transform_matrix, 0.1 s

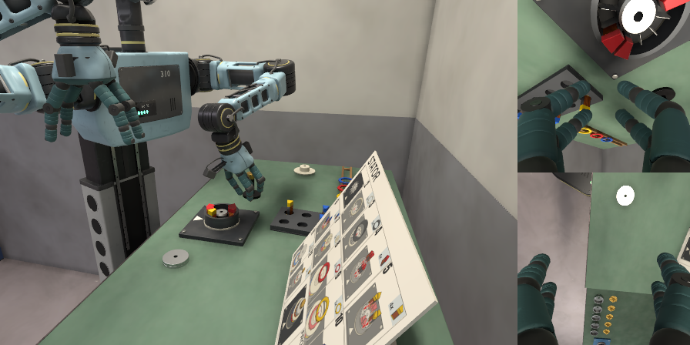R 341 -305 320, 0 0 -100, 88 47 0, 112, tips 19 -66 131, 19 66 131, -19 66 131, -19 -66 131. L 388 60 100, 12 38 -92, -95 31 0, 28, tips 19 22 131, 19 -22 131, -19 -22 131, -19 22 131. Base. Camera 867 -594 451, -53 77 -35, 82 57 0
right matrix: -0.470 0.882 0.001 0.341 0.882 0.470 0.000 -0.305 0.000 0.000 -1.000 0.320; gripper: 0.112; thumb: 0.019 -0.066 0.131; index: 0.019 0.066 0.131; middle: -0.019 0.066 0.131; ring: -0.019 -0.066 0.131
left matrix: -0.284 -0.951 0.123 0.388 -0.870 0.309 0.383 0.060 -0.402 0.001 -0.916 0.100; gripper: 0.028; thumb: 0.019 0.022 0.131; index: 0.019 -0.022 0.131; middle: -0.019 -0.022 0.131; ring: -0.019 0.022 0.131
base: 0.000 0.000 0.000

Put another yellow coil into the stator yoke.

right matrix: -0.470 0.883 0.001 0.341 0.883 0.470 -0.001 -0.305 -0.001 0.000 -1.000 0.321
left matrix: 0.197 -0.977 -0.087 0.399 -0.892 -0.215 0.397 0.086 -0.407 0.000 -0.914 0.100; ring: -0.019 0.021 0.131
